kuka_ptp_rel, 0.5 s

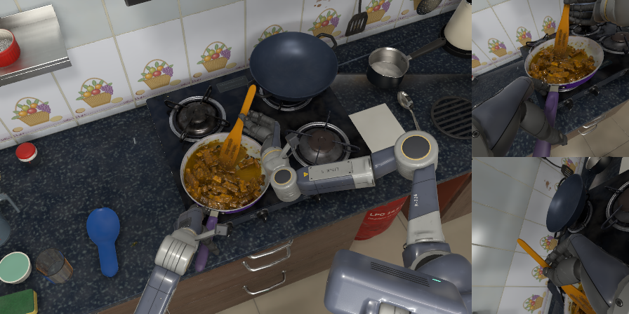R joints 21 95 -108 90 9 -70 -145, 680 -51 306, 86 50 7, 49 -79 -37, 0, tips 16 38 124, 20 54 126, 4 51 125, -12 47 120, -27 49 109. L joints 62 63 -74 119 61 -75 49, 455 138 189, -4 -37 -93, -99 10 0, 93, tips 15 7 124, 24 -101 125, 6 -101 125, -10 -40 66, -21 -39 59. Torso joints 601. Base. Camera -46 237 1351, 50 -18 -85, -37 -93 -2

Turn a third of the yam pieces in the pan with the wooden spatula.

R: PTP_REL {A1 -4.60, A2 1.89, A3 2.55, A4 -0.10, A5 3.80, A6 -4.29, A7 -2.32}
L: GRIP(92.9)
